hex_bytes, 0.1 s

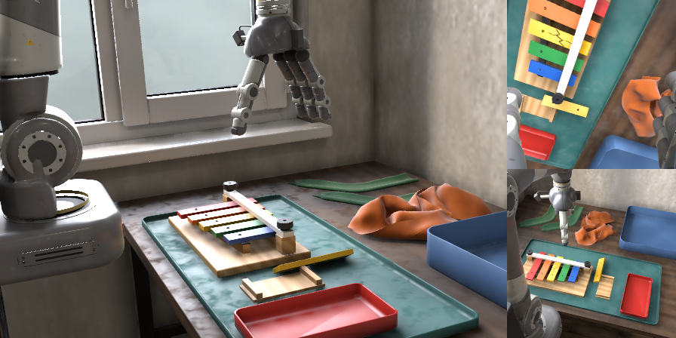R 34 201 1150, 0 100 0, 76 0 66, 152, tips 0 -92 176, 30 90 178, 0 90 178, -30 90 178. Camera 1197, -1 25 97, 100 5 0

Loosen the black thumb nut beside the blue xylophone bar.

7DC7CE8067FC8068D1000800800800800800800800800800800800800
